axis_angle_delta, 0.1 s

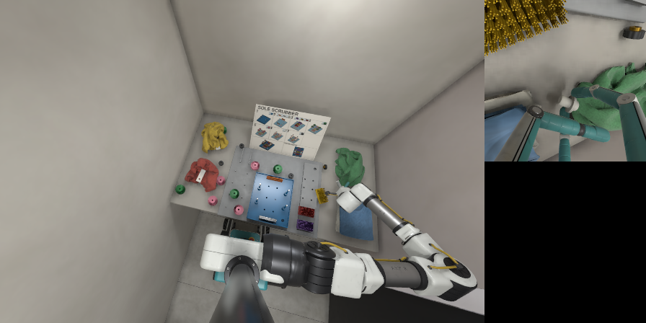R 443 -520 809, 49 -29 -82, 71 -41 57, 47, tips 0 54 154, 15 8 199, -17 9 200. Base. Camera 42 -2 1918, 40 7 -91, 16 -99 -1

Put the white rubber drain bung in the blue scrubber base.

position: 0.1 0.1 1.3; gripper: 3.3; thumb: 0.0 -0.1 0.0; index: -0.9 -0.1 -0.2; middle: 0.8 -0.1 -0.2
base: 0.0 0.0 0.0
